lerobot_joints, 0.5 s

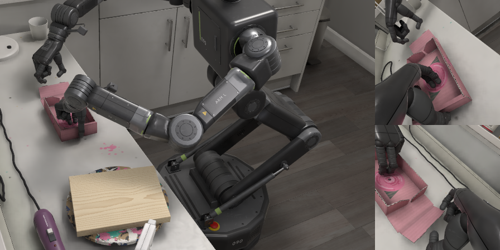R joints 85 52 -81 94 80 -46 18, 588 -184 802, -3 19 -98, 88 47 6, 29, tips 16 16 107, 16 77 107, 6 43 74, -10 40 66, -21 39 60. L joints 71 20 -53 74 79 -80 -43, 568 43 778, 0 6 -100, -9 99 6, 58, tips 15 -8 124, 24 -81 125, 6 -81 125, -10 -41 61, -21 -40 55. Torso joints 180. Base. Camera 847 1211 1775, -39 -67 -63, -90 42 10
{"right_j1.pos": 84.9, "right_j2.pos": 51.9, "right_j3.pos": -81.1, "right_j4.pos": 94.3, "right_j5.pos": 79.7, "right_j6.pos": -46.3, "right_j7.pos": 17.6, "right_grip.pos": 30, "right_thumb_x.pos": 15.7, "right_thumb_y.pos": 16.1, "right_thumb_z.pos": 106.8, "right_index_x.pos": 16.0, "right_index_y.pos": 77.2, "right_index_z.pos": 107.5, "right_middle_x.pos": 6.1, "right_middle_y.pos": 43.4, "right_middle_z.pos": 74.4, "right_ring_x.pos": -9.8, "right_ring_y.pos": 40.1, "right_ring_z.pos": 65.7, "right_little_x.pos": -21.0, "right_little_y.pos": 38.7, "right_little_z.pos": 59.6, "left_j1.pos": 71.1, "left_j2.pos": 19.9, "left_j3.pos": -53.4, "left_j4.pos": 74.4, "left_j5.pos": 78.8, "left_j6.pos": -79.8, "left_j7.pos": -42.6, "left_grip.pos": 60, "left_thumb_x.pos": 14.5, "left_thumb_y.pos": -8.2, "left_thumb_z.pos": 124.3, "left_index_x.pos": 23.7, "left_index_y.pos": -81.3, "left_index_z.pos": 124.8, "left_middle_x.pos": 6.4, "left_middle_y.pos": -80.6, "left_middle_z.pos": 124.6, "left_ring_x.pos": -9.6, "left_ring_y.pos": -40.7, "left_ring_z.pos": 61.2, "left_little_x.pos": -21.4, "left_little_y.pos": -39.8, "left_little_z.pos": 55.3, "t1.pos": 180.3, "forward.pos": 0.0, "left.pos": 0.0, "turn_left.pos": 0.0}

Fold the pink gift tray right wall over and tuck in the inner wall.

{"right_j1.pos": 83.2, "right_j2.pos": 58.1, "right_j3.pos": -78.9, "right_j4.pos": 99.5, "right_j5.pos": 73.9, "right_j6.pos": -46.5, "right_j7.pos": 40.5, "right_grip.pos": 30, "right_thumb_x.pos": 15.5, "right_thumb_y.pos": 15.8, "right_thumb_z.pos": 106.6, "right_index_x.pos": 15.9, "right_index_y.pos": 77.0, "right_index_z.pos": 107.4, "right_middle_x.pos": 5.8, "right_middle_y.pos": 43.5, "right_middle_z.pos": 74.7, "right_ring_x.pos": -9.8, "right_ring_y.pos": 40.1, "right_ring_z.pos": 65.4, "right_little_x.pos": -20.7, "right_little_y.pos": 38.6, "right_little_z.pos": 59.7, "left_j1.pos": 70.9, "left_j2.pos": 19.8, "left_j3.pos": -53.8, "left_j4.pos": 74.2, "left_j5.pos": 78.4, "left_j6.pos": -79.8, "left_j7.pos": -42.6, "left_grip.pos": 57, "left_thumb_x.pos": 15.5, "left_thumb_y.pos": -12.2, "left_thumb_z.pos": 124.3, "left_index_x.pos": 23.7, "left_index_y.pos": -82.2, "left_index_z.pos": 125.1, "left_middle_x.pos": 6.4, "left_middle_y.pos": -81.6, "left_middle_z.pos": 125.6, "left_ring_x.pos": -9.6, "left_ring_y.pos": -40.7, "left_ring_z.pos": 63.5, "left_little_x.pos": -21.4, "left_little_y.pos": -39.8, "left_little_z.pos": 57.6, "t1.pos": 180.0, "forward.pos": 0.0, "left.pos": 0.0, "turn_left.pos": 0.0}
